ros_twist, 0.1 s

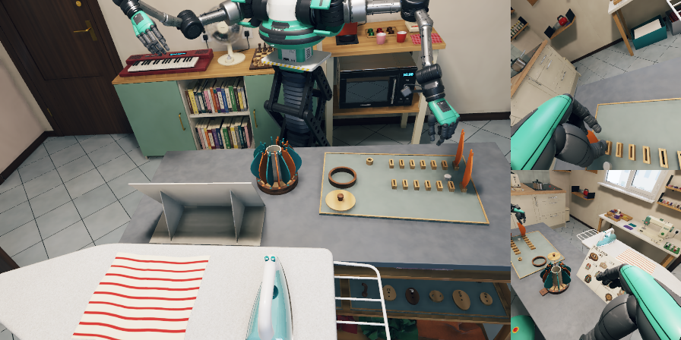R 533 -213 1338, -34 26 -90, 59 81 1, 96, tips 15 -12 123, 21 106 124, 4 106 125, -13 107 122, -28 104 102. L 240 726 1011, 2 -1 -100, -52 -86 0, 5, tips 15 -32 124, 16 -61 126, 6 -43 74, -10 -40 66, -21 -39 60. Base. Camera 1333 901 1764, -56 -53 -63, -60 79 -13

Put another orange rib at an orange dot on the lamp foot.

right_twist: {linear: {x: 0.000, y: 0.000, z: 0.000}, angular: {x: 0.00, y: 0.00, z: 0.00}}
right_gripper: {position: 0.096}
right_thumb: {thumb_x: 0.000, thumb_y: 0.000, thumb_z: 0.000}
right_index: {index_x: 0.000, index_y: 0.000, index_z: 0.000}
right_middle: {middle_x: 0.000, middle_y: 0.000, middle_z: 0.000}
right_ring: {ring_x: 0.000, ring_y: 0.000, ring_z: 0.000}
right_little: {little_x: 0.000, little_y: 0.000, little_z: 0.000}
left_twist: {linear: {x: -0.088, y: 0.181, z: -0.025}, angular: {x: -0.02, y: -0.01, z: 1.54}}
left_gripper: {position: 0.004}
left_thumb: {thumb_x: 0.000, thumb_y: 0.000, thumb_z: 0.000}
left_index: {index_x: 0.000, index_y: 0.000, index_z: 0.000}
left_middle: {middle_x: 0.000, middle_y: 0.000, middle_z: 0.000}
left_ring: {ring_x: 0.000, ring_y: 0.000, ring_z: 0.000}
left_little: {little_x: 0.000, little_y: 0.000, little_z: 0.000}
cmd_vel: {linear: {x: 0.000, y: 0.000}, angular: {z: 0.00}}
